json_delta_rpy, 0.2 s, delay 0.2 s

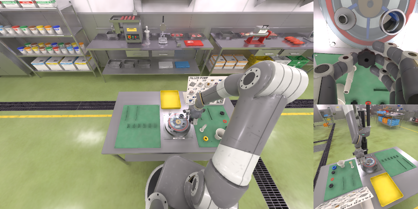R 531 98 118, 0 0 -100, 90 44 0, 32, tips 0 -27 176, 30 22 177, 0 28 178, -30 21 177. Base. Camera 8 187 911, 55 25 -80, 41 -91 0

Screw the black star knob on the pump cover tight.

{"arm": {"position": {"x": -0.3, "y": 0.1, "z": -0.2}, "rotation": {"roll": 0.0, "pitch": 0.0, "yaw": -19.9}, "grip": 0.11}}
